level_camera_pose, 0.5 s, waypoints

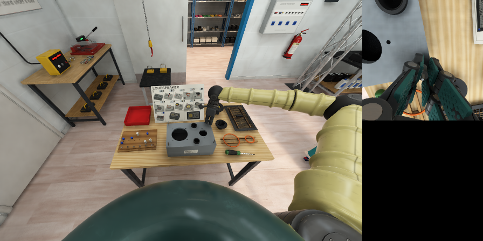R 193 627 558, 1 100 0, 43 0 90, 10. Base. Head -5 48. Camera 782, 0 74 67, 100 0 0
R548657390501600500543500590010 B500500500 E500500

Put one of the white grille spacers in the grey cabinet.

R548657390501600500543500590024
